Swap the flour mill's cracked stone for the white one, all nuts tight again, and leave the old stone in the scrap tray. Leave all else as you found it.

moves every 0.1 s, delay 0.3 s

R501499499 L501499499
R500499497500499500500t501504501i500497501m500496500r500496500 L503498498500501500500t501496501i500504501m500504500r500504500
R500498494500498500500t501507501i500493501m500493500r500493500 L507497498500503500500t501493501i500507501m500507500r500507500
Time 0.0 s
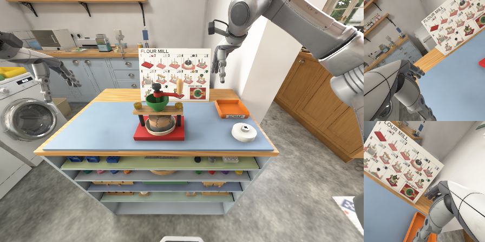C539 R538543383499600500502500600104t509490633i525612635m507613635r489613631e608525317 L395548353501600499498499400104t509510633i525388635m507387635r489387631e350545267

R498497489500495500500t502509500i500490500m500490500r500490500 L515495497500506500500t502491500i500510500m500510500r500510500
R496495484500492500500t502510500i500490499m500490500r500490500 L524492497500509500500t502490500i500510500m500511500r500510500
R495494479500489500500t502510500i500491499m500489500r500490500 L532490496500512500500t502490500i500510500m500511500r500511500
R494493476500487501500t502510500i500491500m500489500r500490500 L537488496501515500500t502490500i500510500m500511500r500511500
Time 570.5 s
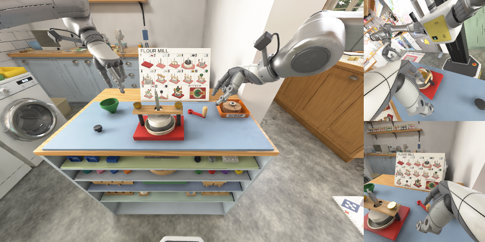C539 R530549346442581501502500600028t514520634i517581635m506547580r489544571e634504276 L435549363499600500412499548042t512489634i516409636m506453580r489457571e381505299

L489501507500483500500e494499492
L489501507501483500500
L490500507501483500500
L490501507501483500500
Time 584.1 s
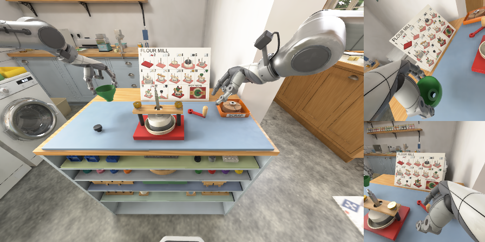C539 R530549346442581501502500600028t514520634i517581635m506547580r489544571e634504276 L413555382500600499448499414075t511494634i526403635m506402635r489454560e369499278

L515470491t500483499
L518470490t500483499
L522474488t500483499e510487499
L526478487t500483499
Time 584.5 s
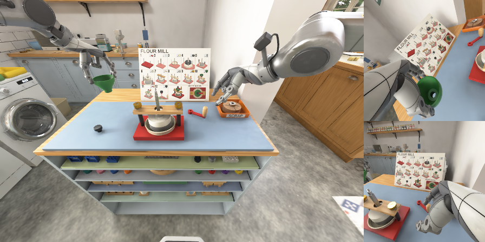C539 R530549346442581501502500600028t514520634i517581635m506547580r489544571e634504276 L418542379500600499448499414075t511494634i526403635m506403635r489454560e371495276

L529481486t500483500
L529484485t500483500
L529487484t500483500
L530490484t500483499e510488500
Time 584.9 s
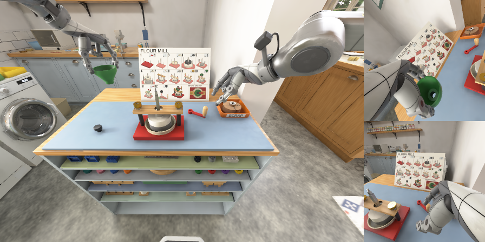C539 R530549346442581501502500600028t514520634i517581635m506547580r489544571e634504276 L427532374500600499448499414075t511494634i526403635m506403635r489454560e374490275

L531491484t500483499
L530491484t500483499
L530490484t500483499
L530490485t500483499
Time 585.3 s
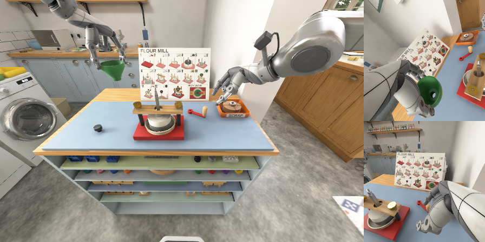C539 R530549346442581501502500600028t514520634i517581635m506547580r489544571e634504276 L440528368499600499448499414075t511494634i526403635m506403635r489454560e377486274

L531490485t500483499e514487501
L531491484t500483500m501508500
L531491483t500483500
L531492483t500483499
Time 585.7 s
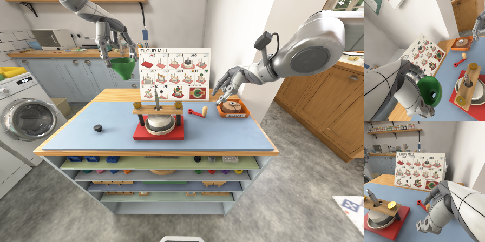C539 R530549346442581501502500600028t514520634i517581635m506547580r489544571e634504276 L452524363499600499448499414075t511494634i526403635m506403635r489454560e381481274

L531495483t500483499e516487501
L530498484t500483499
L526503486t500483499m500508499
L522507489t500483499
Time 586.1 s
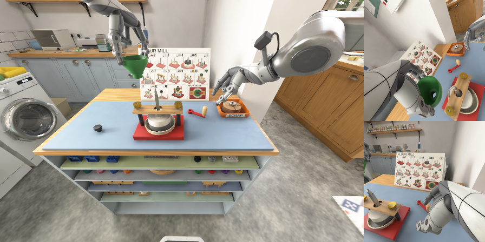C539 R530549346442581501502500600028t514520634i517581635m506547580r489544571e634504276 L465521356499600499448499414075t511494634i526403635m507402636r489454560e387476274

L514508492t500483499
L508505495t500483499
L503502497t500483499
L501500498t500483499
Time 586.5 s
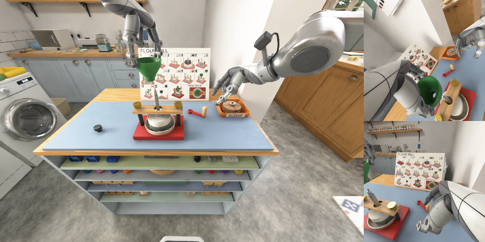C539 R530549346442581501502500600028t514520634i517581635m506547580r489544571e634504277 L475523351499600499448499414075t511494634i526403635m507402635r489454560e392473275

Lt500483499
Lt500483499
Lt500483499
Lt500483500
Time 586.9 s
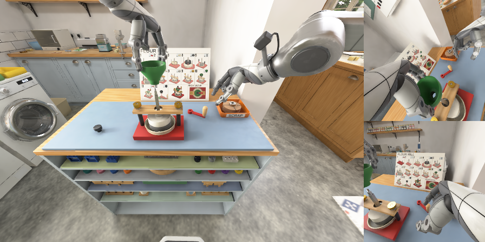C539 R530549346442581501502500600028t514520634i517581635m506547580r489544571e634504276 L477524351500600499448499414075t511494634i526403635m507402635r489454560e392473275

L499499499t500483500
L498499499t500483499
Lt500483499
Lt500483499
Lt500483499
Lt500483499
L500500498t500483499
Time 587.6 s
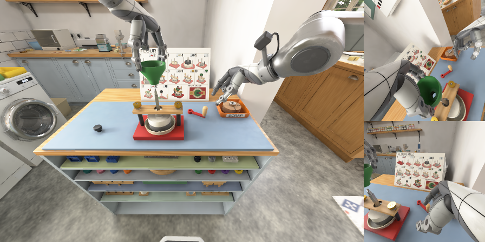C539 R530549346442581501502500600028t514520634i517581635m506547580r489544571e634504276 L477524351500600499448499414075t511494634i526403635m507402635r489454560e392473275

L500501498t500483499
L499502499t500483500
L499503499t500483500e501499500
L499505499t500483499
L500505498t500483499
L499505498t500483499
